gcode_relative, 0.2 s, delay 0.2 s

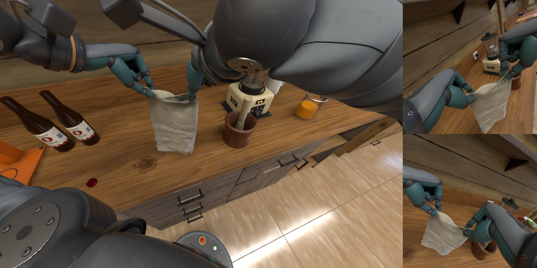R 362 172 319, 12 36 -92, 90 35 26, 0, tips 16 35 126, 18 49 125, 7 44 67, -10 41 60, -22 40 54. L 341 280 307, 27 -26 -92, -96 -10 -26, 0, tips 16 -36 125, 17 -52 126, 6 -44 67, -10 -41 60, -22 -40 54. Camera 123 36 489, 59 28 -76, 43 -90 0

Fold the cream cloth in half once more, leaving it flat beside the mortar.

T1 G91 G1 X7.4 Y1.5 Z-10.6 A0.0 B0.1 C-0.4 S0.0
T2 G91 G1 X8.8 Y0.9 Z-14.1 A0.0 B0.1 C-0.3 S0.6
